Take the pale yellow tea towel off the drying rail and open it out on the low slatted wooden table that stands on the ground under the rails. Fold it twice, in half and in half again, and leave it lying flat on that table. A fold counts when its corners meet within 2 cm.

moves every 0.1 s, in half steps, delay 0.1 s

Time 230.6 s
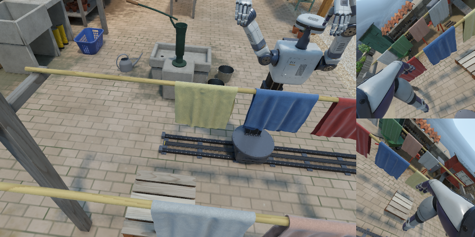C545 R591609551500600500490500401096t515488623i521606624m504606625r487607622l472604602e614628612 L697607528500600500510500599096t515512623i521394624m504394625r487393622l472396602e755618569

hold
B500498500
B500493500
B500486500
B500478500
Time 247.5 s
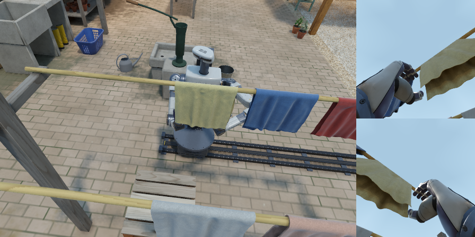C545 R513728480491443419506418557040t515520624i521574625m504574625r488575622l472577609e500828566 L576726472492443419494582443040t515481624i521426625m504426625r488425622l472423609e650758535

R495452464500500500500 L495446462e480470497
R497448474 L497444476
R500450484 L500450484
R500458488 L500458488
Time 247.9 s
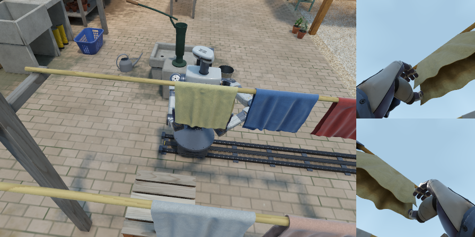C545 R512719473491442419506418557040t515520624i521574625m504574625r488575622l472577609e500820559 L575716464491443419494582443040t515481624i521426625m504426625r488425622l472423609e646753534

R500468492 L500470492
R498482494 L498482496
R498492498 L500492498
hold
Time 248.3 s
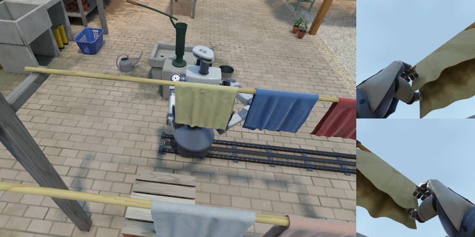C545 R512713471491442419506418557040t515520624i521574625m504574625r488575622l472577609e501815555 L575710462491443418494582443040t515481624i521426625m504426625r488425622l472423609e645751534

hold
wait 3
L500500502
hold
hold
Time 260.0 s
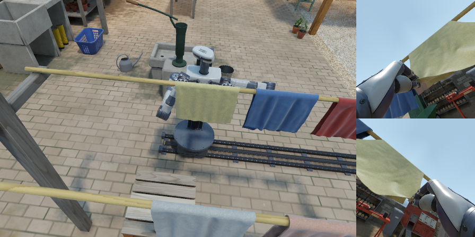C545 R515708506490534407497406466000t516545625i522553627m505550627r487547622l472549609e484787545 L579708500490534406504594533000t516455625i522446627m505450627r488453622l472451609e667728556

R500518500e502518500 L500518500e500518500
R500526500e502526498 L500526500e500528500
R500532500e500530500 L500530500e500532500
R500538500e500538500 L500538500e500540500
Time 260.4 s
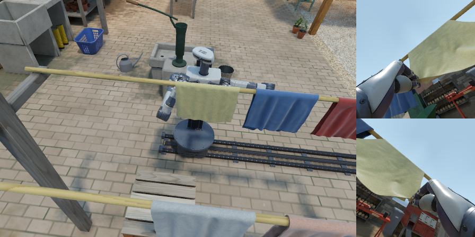C545 R515711506490534407497406466000t516545625i522553627m505550627r487547622l472549609e484790545 L579711500490534406504594533000t516455625i522446627m505450627r488453622l472451609e667731556

R500544500e500544500 L500544500e500544500
R500552500e500552502 L500552500e500550500
R500558500e498558502 L500558500e500552498
R500558500e498558504 L500560500e500554498
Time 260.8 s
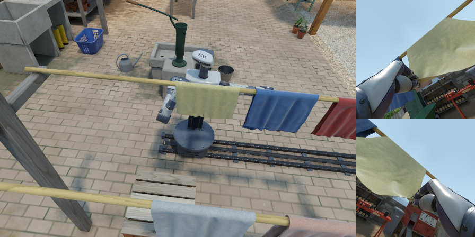C545 R515718507490534407497406466000t516545625i522553627m505550627r487547622l472549609e484798545 L579718500490534406504594533000t516455625i522446627m505450627r488453622l472451609e667739556

R500552500e500552502 L500554500e500550498
R500546500e500546500 L500546500e500546500
R500546500e500544500 L500544500e500546500
R500546500e500546500 L500546500e500546500
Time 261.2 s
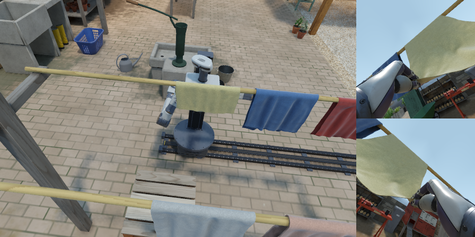C545 R515730507490534406497406466000t516545625i522553627m505550627r487547622l472549609e484808545 L579730500490534406504594533000t516455625i522446627m505450627r488453622l472451609e668749555

R500544498e500542500 L500544500e500544500
R500546500e500544500 L500546500e500544500
R500544500e500544500 L500544500e500544500
R500544500e502544500 L500546500e500544500
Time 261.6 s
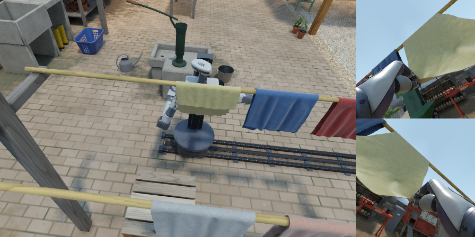C545 R515738506490534407496406466000t516545625i522553627m505550627r487547622l472549609e483817545 L579738500490534406504594533000t516455625i522446627m505450627r488453622l472451609e668757555

R500542500e502542500 L500544500e500544500
R500544500e500544500 L500544500e500544500
R500544500e500544500 L500544500e500544500
R500542500e500542498 L500542500e500542502
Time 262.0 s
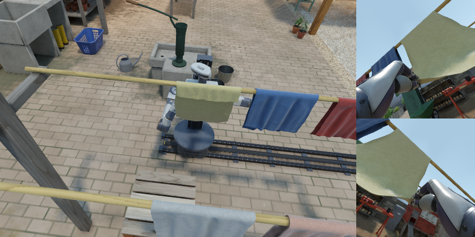C545 R515747506490534407497406466000t516545625i522553627m505550627r487547622l472549609e484826545 L579747500490534406504594533000t516455625i522446627m505450627r488453622l472451609e668766555

R500546500e500544500 L500544500e500546500
R500546500e500546500 L500546500e500546500
R500546500e500546500 L500546500e500546500
R500546500e500544500 L500546500e500546500
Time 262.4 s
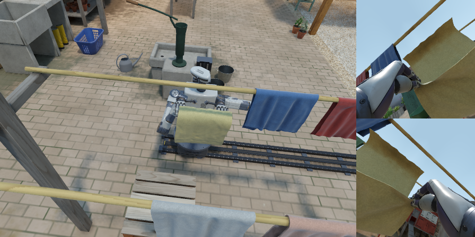C545 R515755506490534407497406466000t516545625i522553627m505550627r487547622l472549609e483834545 L579755500490534406504594533000t516455625i522446627m505450627r488453622l472451609e668774555

R500544500e500544500 L500544500e500546500
R500544500e500546500 L500546500e500546500
R500544500e500544500 L500546500e500544500
R500546500e500544500 L500544500e500544500
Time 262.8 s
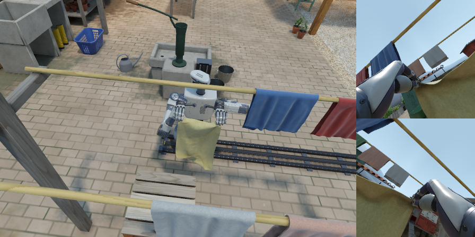C545 R515764506490534406497406466000t516545625i522553627m505550627r487547622l472549609e483843545 L579764500490534406504594533000t516455625i522446627m505450627r488453622l472451609e668783555

R500544500e500544500 L500544500e500544500
R500544500e500544500 L500544500e500544500
R500544500e500544500 L500544500e500544500
R500544500e500544500 L500542500e500544500
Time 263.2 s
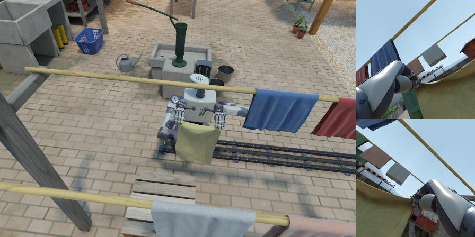C545 R515772506490534407497406466000t516545625i522553627m505550627r487547622l472549609e483851545 L579772500490534406504594533000t516455625i522446627m505450627r488453622l472451609e668791555

R500542500e500542498 L500542500e500544500
R500544500e500544498 L500544500e500544500
R500546500e500546500 L500546500e500544500
R500544500e500544500 L500544500e500544500
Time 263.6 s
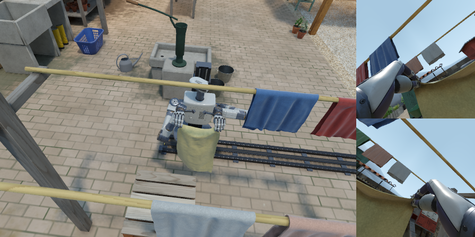C545 R515780506490534407497406466000t516545625i522553627m505550627r487547622l472549609e483859545 L579780500490534406504594533000t516455625i522446627m505450627r488453622l472451609e668800555

R500542500e500542500 L500544500e500544500
R500544500e500544500 L500544500e500544500
R500546500e500544500 L500546500e500544500
R500544500e500544500 L500544500e500544500
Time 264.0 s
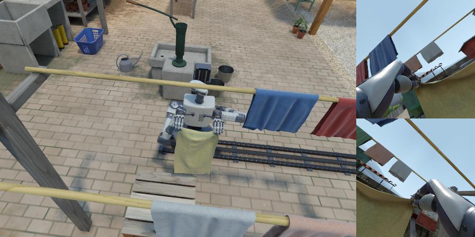C545 R515789506490534406497406466000t516545625i522553627m505550627r487547622l472549609e483868545 L579789500490534406504594533000t516455625i522446627m505450627r488453622l472451609e668808555

R500542500e500542500 L500542500e500544500
R500542500e502544500 L500542500e500544500
R500544500e502544500 L500544500e500544500
R500544500e500544500 L500544500e500544500
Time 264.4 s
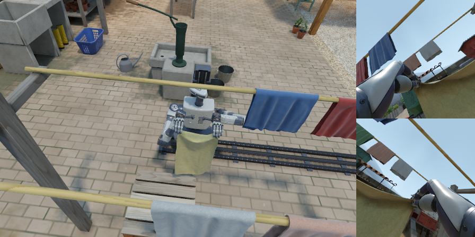C545 R515796506490534406497406466000t516545625i522553627m505550627r487547622l472549609e483876545 L579796500490534406504594533000t516455625i522446627m505450627r488453622l472451609e668817555

R500540500e500540498 L500540500e500542502
R500536500e502536496 L500536500e498540502
R500528500e502528496 L500528500e498534502
R500522502e500520498 L500520500e498526502
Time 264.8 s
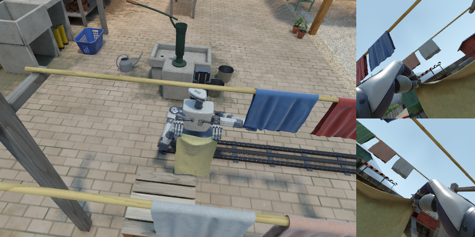C545 R515804506490534407497406466000t516545625i522553627m505550627r487547622l472549609e484884545 L579804500490534406504594534000t516455625i522446627m505450627r488453622l472451609e668825555

R500514502e500512500 L500512500
R500508500
hold
hold
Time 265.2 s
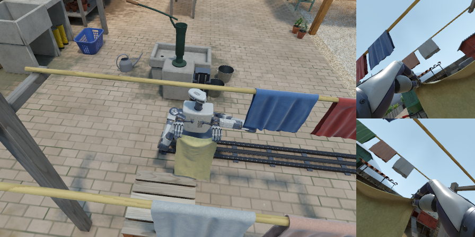C545 R515808506490534407497406466000t516545625i522553627m505550627r487547622l472549609e484887545 L579808500490534406504594533000t516455625i522446627m505450627r488453622l472451609e667828556

hold
hold
hold
hold
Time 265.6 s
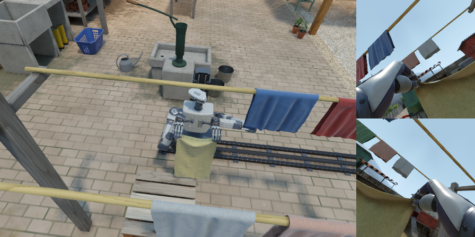C545 R515808506490534407497406466000t516545625i522553627m505550627r487547622l472549609e484887545 L579808500490534406504594533000t516455625i522446627m505450627r488453622l472451609e667828556

hold
hold
hold
hold
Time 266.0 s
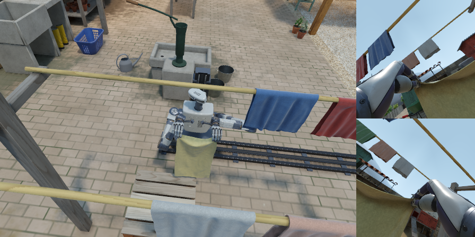C545 R515808506490534407497406466000t516545625i522553627m505550627r487547622l472549609e484887545 L579808500490534406504594534000t516455625i522446627m505450627r488453622l472451609e667828556

hold
hold
hold
hold
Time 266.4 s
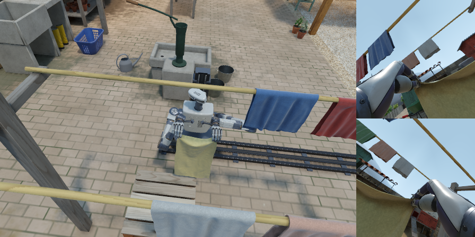C545 R515808506490534407497406466000t516545625i522553627m505550627r487547622l472549609e484887545 L579808500490534406504594534000t516455625i522446627m505450627r488453622l472451609e667828556

hold
hold
hold
hold
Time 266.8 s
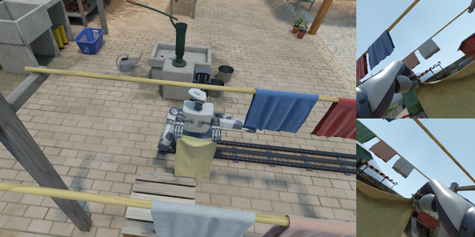C545 R515808506490534407497406466000t516545625i522553627m505550627r487547622l472549609e484887545 L579808500490534406504594533000t516455625i522446627m505450627r488453622l472451609e667828556

hold
hold
hold
hold
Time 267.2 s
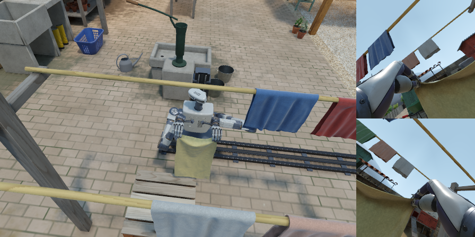C545 R515808506490534407497406466000t516545625i522553627m505550627r487547622l472549609e484887545 L579808500490534406504594533000t516455625i522446627m505450627r488453622l472451609e667828556

hold
hold
hold
hold
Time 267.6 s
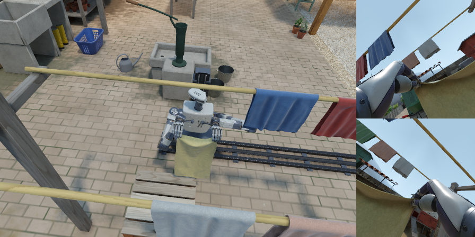C545 R515808506490534407497406466000t516545625i522553627m505550627r487547622l472549609e484887545 L579808500490534406504594533000t516455625i522446627m505450627r488453622l472451609e667828556

hold
hold
hold
hold
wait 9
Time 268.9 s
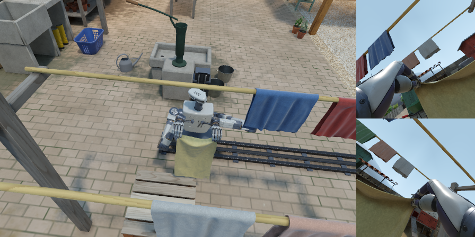C545 R515808506490534407497406466000t516545625i522553627m505550627r487547622l472549609e484887545 L579808500490534406504594533000t515455625i522446627m505450627r488453622l472451609e667828556

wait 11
B500500498
B500498491
B500494478
B500490464
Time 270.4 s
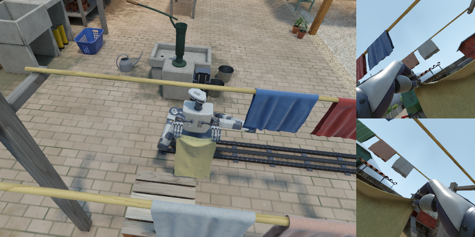C545 R514808507489534407496406466000t516545625i522553627m505550627r487547622l472549609e483887546 L578808500489534406504594533000t515455625i522446627m505450627r488453622l472451609e667828555

B501487452
B501485443
B501483434
B503481426
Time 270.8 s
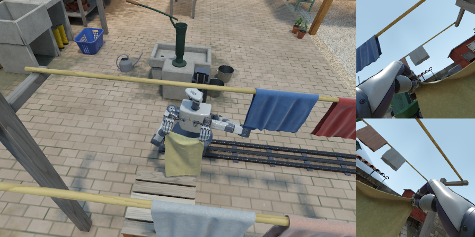C545 R489808516475534409491406467000t516545625i522554627m505550627r487547622l472549609e467887557 L551808499475534409509594533000t515455625i522446627m505450627r488453622l472451609e650828543

B504480422
B505480421
B506481421
B506483423
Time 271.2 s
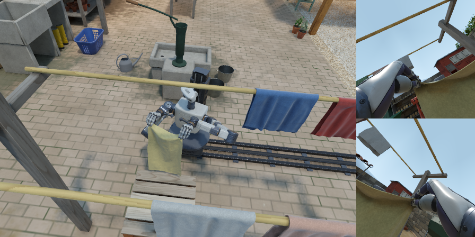C545 R456808535456534417484406470000t516545625i522554627m505550627r487547622l472549609e444887579 L512808505456534417516594530000t515455625i522447627m505450627r488453622l472451609e619828525

B506485429
B507488437
B506490446
B505492456
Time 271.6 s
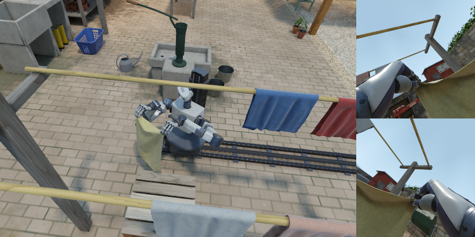C545 R431808556440534427478406474000t516545625i523554627m505550627r487547622l472549609e427887603 L480808515440534427522594526000t515455625i522447626m505450627r488453622l472451609e588828514

B504494468
B502497483
L502500500
R502498500
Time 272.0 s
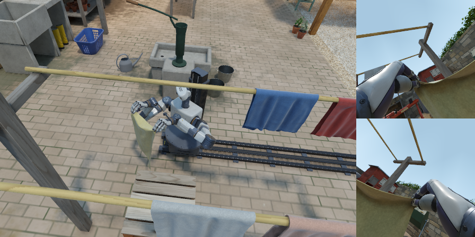C545 R422808566435534432476406475000t516545625i522554627m505550627r487547622l472549609e421887615 L468808521435534432524594524000t515455625i522447626m505450627r488453622l472451609e572828511

hold
hold
hold
hold
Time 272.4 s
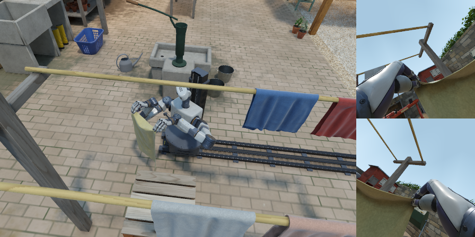C545 R423808565435534432476406475000t516545625i522554627m505550627r487547622l472549609e421887615 L468808521435534432524594524000t515455625i522447626m505450627r488453622l472451609e573828511

R503500478504504496500e494484498 L481500463504500496500
R507500454506508494500e494464494 L462500423508498494500
R508500438508510492500e494448492 L449502395510498492500
R508502436508510492500e496450490 L449502395508498492500
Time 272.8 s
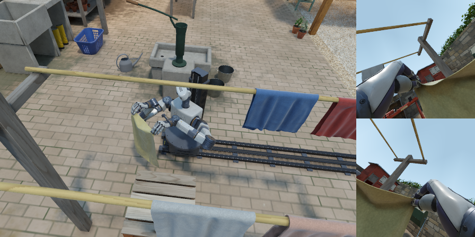C545 R423808560434538435473407474000t516545625i523554627m505550627r487547622l472549609e421884614 L464808512436538433526593527000t515455625i522447626m505450627r488453622l472451609e573829510

R506500438508510490500e498444490 L447500397508498492500
R508502436508510490500e502442488 L447502395510498492500
R508500436508510490500e504436488 L445500398510498494500
R508502432508508492500e511446480 L445502398510498492500e478502501
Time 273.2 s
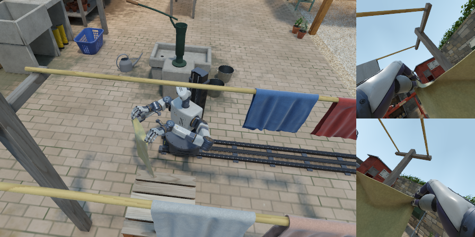C545 R425809548432545442465411471000t516546625i523554627m505550627r487547622l472549609e420873613 L455808493440545434531589533000t515455625i522447627m505450627r488453622l472451609e569831509

R508504428508508490500e525458467 L443506400510500492500e454504503
R510506424508508490500 L443506400510500492500e446504504
R514510418508508490500 L439510400510500492500e436504506
R512512416508508490500 L437512402510500490500e428500510
